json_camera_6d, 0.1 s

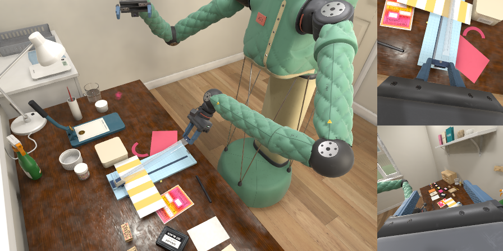R -215 -436 1050, 14 72 -68, -99 9 -10, 110. L -1 57 1180, -51 80 32, -51 -58 63, 40. Camera 944, 0 -73 -68
{"right": {"position": [-0.215, -0.436, 1.050], "rotation": [0.010, -0.685, -0.728, -0.991, 0.093, -0.101], "gripper": 0.110}, "left": {"position": [-0.001, 0.057, 1.180], "rotation": [-0.691, -0.158, -0.706, -0.514, -0.579, 0.633], "gripper": 0.040}}

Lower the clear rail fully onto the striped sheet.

{"right": {"position": [-0.215, -0.436, 1.050], "rotation": [0.012, -0.685, -0.728, -0.991, 0.091, -0.102], "gripper": 0.110}, "left": {"position": [0.006, 0.080, 1.207], "rotation": [-0.696, -0.147, -0.702, -0.514, -0.581, 0.631], "gripper": 0.035}}
